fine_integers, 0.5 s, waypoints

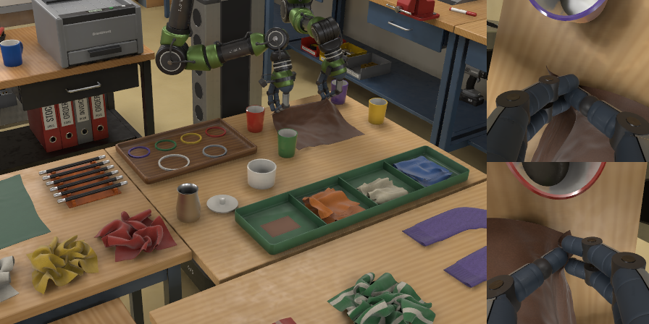R 238 -19 63, -24 0 -97, -97 1 24, 0, tips 0 -9 144, 12 3 146, -12 3 144. L 239 192 62, -24 0 -97, 92 32 -23, 0, tips 0 5 144, 12 1 145, -12 -4 147. Base. Camera 1860 -1159 1003, -73 46 -50, 52 85 1
23810,-1867,6266,20808,-21010,-2603,0,0,-895,14393,1151,323,14584,-1152,342,14426,23886,19198,6217,-17139,-23797,2116,0,0,522,14442,1151,111,14529,-1152,-361,14676,0,0,0

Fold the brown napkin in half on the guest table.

23805,-1902,12261,20804,-21008,-2602,0,0,461,13743,1151,-899,13984,-1151,-378,14033,23912,19236,12199,-17141,-23795,2121,0,0,-1076,13616,1152,1183,13976,-1151,979,14011,0,-2,-3
